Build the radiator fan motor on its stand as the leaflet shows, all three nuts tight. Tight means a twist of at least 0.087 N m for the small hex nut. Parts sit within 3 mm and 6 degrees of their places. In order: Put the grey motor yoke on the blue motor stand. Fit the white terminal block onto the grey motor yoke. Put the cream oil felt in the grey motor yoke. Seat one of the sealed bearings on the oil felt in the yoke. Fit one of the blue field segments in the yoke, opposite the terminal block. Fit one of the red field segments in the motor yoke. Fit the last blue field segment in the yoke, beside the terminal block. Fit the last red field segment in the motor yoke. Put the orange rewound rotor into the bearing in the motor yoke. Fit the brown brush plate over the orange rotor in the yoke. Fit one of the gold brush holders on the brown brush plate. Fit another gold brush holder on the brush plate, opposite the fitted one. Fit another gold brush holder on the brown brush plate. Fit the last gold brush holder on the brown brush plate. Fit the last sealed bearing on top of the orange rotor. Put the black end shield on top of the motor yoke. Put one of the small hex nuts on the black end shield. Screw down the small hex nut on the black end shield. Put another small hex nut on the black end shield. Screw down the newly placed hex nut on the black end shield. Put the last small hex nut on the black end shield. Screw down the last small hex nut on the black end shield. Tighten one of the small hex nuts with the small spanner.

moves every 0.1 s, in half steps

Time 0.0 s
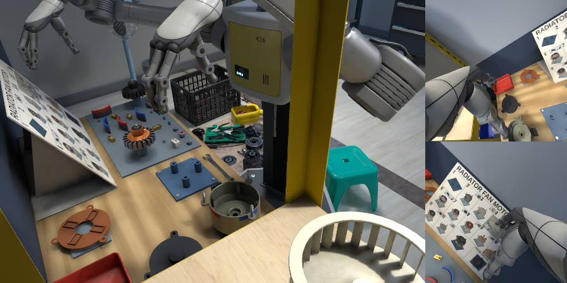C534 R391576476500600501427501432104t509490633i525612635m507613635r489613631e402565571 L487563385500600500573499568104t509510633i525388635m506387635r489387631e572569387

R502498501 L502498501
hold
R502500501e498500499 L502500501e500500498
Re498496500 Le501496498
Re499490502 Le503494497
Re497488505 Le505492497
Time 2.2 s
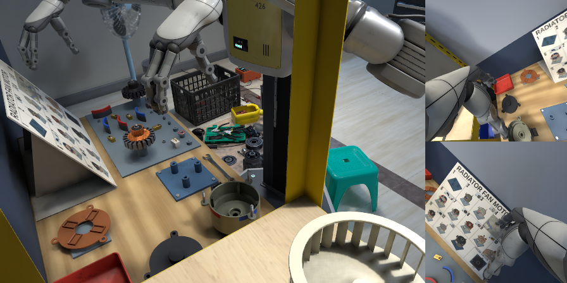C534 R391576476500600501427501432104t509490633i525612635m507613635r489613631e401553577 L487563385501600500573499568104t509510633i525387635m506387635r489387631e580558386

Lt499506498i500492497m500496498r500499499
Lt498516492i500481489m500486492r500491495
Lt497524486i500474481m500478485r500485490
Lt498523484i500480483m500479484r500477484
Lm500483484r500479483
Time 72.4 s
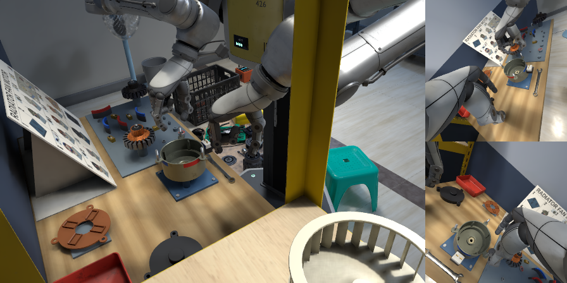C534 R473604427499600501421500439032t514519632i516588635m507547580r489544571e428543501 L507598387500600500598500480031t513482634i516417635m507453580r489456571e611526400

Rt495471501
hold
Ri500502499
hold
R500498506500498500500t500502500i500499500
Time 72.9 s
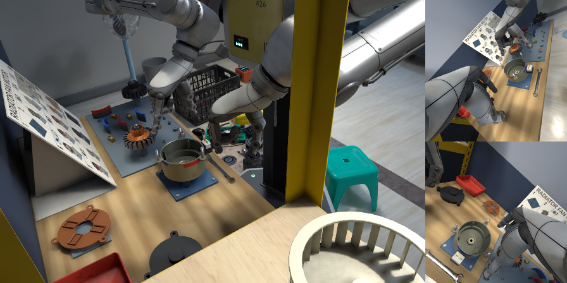C534 R473604427499600501421500439071t509491633i516609635m507547580r489544571e428543501 L507598387500600500598500480031t513482634i516417635m507453580r489456571e611526400

R499498521500494500500t501506500i500497500
R497500538500490500500t501508501i500495500
R496502550500488498500t502510500i500494499
R497504554500486498500t502510500
R498508556500484500500t502510500
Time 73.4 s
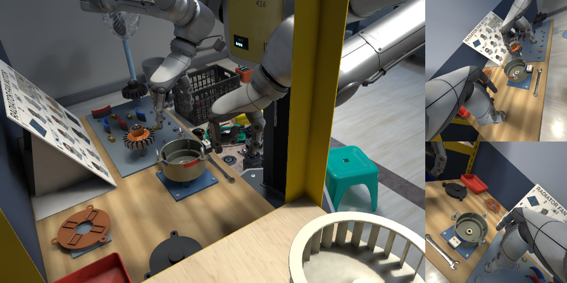C534 R472605437500600500427500432054t511503634i516598637m507547580r489544571e422542508 L507598387500600500598500480031t513482634i516417635m507453580r489456571e611526400

R496512557500484500500t502510500i500497499
R496514557502484500500t502510500i500493500
R498516556502484500500t502511500i500490500
R499520552502486500500t502510500i500489500
R497526546500488500500t502509500i500489500
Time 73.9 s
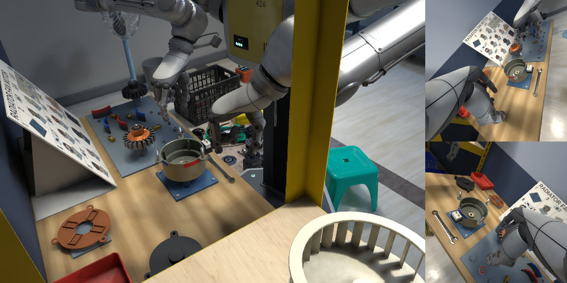C534 R471610452500600501438500422033t513518634i516588636m507547580r489544571e415544518 L507598387500600500598500480031t513482634i516417635m507453580r489456571e611526400

R498534540500490500500i500489500
R499540537501492498500t499499500i500497500
R500542535502492500500t500504499i501494499m500500497r500500497
R498542532500492500500t500498500i500497500m499500500r501500500
R500542525500492500500t500502500m500500501r500500501
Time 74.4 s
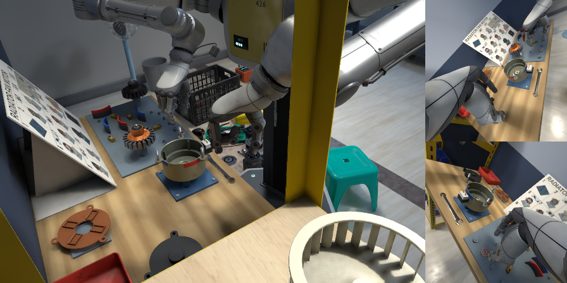C534 R471621461500600501445500417022t514524633i517577635m507547578r489544570e410551524 L507598387500600500598500480031t513482634i516417635m507453580r489456571e611526400

R501536520500494500500t500501500i500498500m500500501r500500501
R501520512t500507499i500493498m500500497r500500498
Rt500501501i499500500m500500501r500500501
Rt500501500i500498500m500500501r500500501
Rt500498501i500504501
Rt500499500i500502500
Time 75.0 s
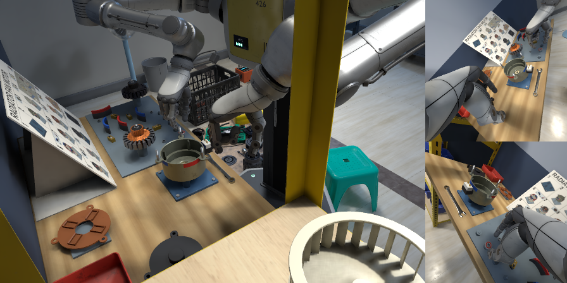C534 R471626463500600501447501415019t514526634i517575635m507547580r489544571e409554525 L507598387500600500598500480031t513482634i516417635m507453580r489456571e611526400

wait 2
R500500502
hold
R500508502
R500516500
R500520500
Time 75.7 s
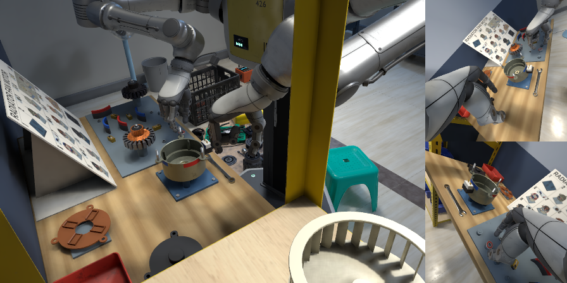C534 R471628463500600501447501415021t514525634i517577635m507547580r489544571e409555525 L507598387500600500598500480031t513482634i516417635m507453580r489456571e611526400

R500522500
R498522500
R498518500
R499510502
hold
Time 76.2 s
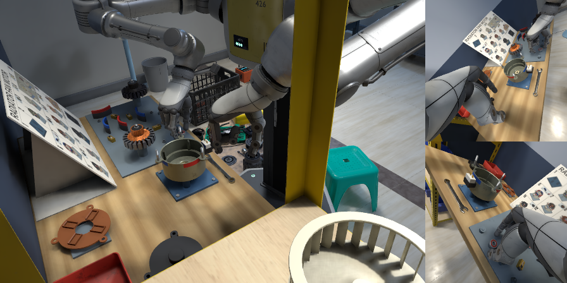C534 R470633462500600501447501415021t514525634i517577635m507547580r489544571e410559524 L507598387500600500598500480031t513482634i516417635m507453580r489456571e611526400

hold
hold
R501498504t501503500i500497500
Rt501505500i500496500
R503496503500502500500
Rt501504500i500496500
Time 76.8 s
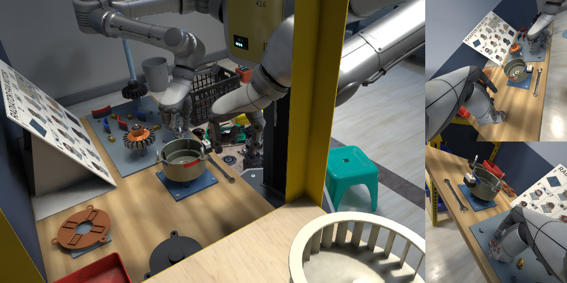C534 R471633463500600501446501416015t515530634i517573635m507547580r489544571e410559524 L507598387500600500598500480031t513482634i516417635m507453580r489456571e611526400

Rt501503500i500496500
Rt501503500i500496500
Rt501503500i500496500
Rt501503500i500496500
Rt501504500i500495500
Rt500502499i500497499
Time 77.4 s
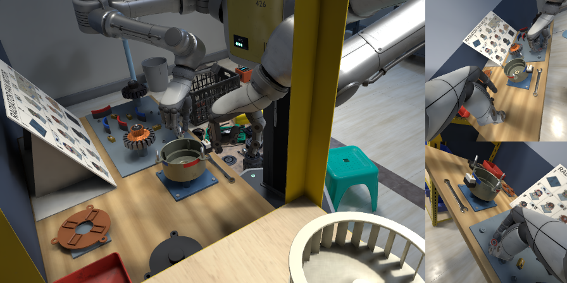C534 R471633463500600501446501416008t516533634i517568636m507547580r489544571e410559524 L507598387500600500598500480031t513482634i516417635m507453580r489456571e611526400

Rt500506498i501493498m500500498r500500498
Rt500509497i501491497m500500496r500500497
Rt500509497r500500497
Rt500510497i501491497m500500497r500500497
Rt500510498m500500497r500500497
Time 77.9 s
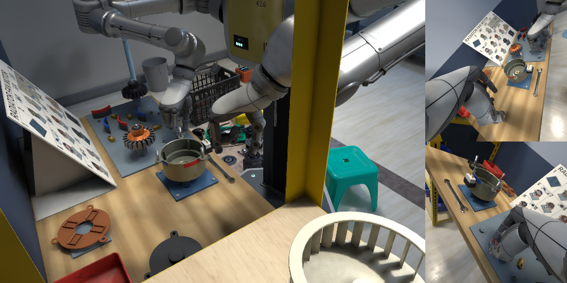C534 R471633463500600501446501416007t516534633i517566635m507547576r489544567e410559524 L507598387500600500598500480031t513482634i516417635m507453580r489456571e611526400

R499488502t500509498m500500497r500500497
R499478502t500509498m500500497r500500497
R499472502t500506499i501495499m500500497r500501497
R500468500t499502500i500498500m500500497r500501497
R501466496500502500500t499503500i500497500m500500497
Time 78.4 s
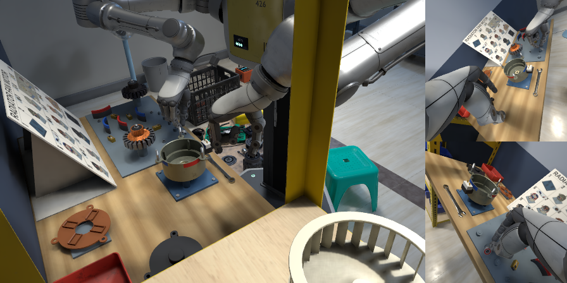C534 R471626462500600501446501416000t517543632i518558633m507547571r489545563e410555524 L507598387500600500598500480031t513482634i516417635m507453580r489456571e611526400

R501508504500500500500t499495502i499506502m499500509r500499508
R500522508t499498502i499503503r500499509
Rt500500502
Ri500497501
Rt501505500i501494500
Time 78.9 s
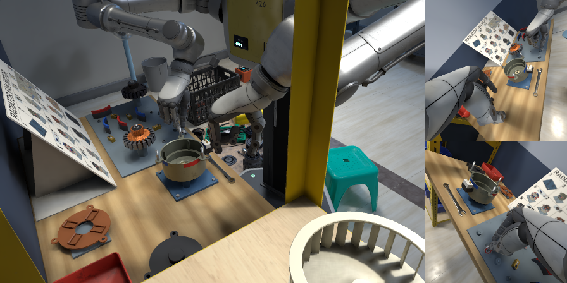C534 R471628463500600501446501416000t517542635i517560636m506547580r489544571e410556524 L507598387500600500598500480031t513482634i516417635m507453580r489456571e611526400

R500496502500502500500t500497500i500501500
R501492504497508497500t499493500i499507500
R501488506495516495500t498489500i498512500
R502486508494520493500t498488500i499513499
R504486507494520493500t498490500i499510499
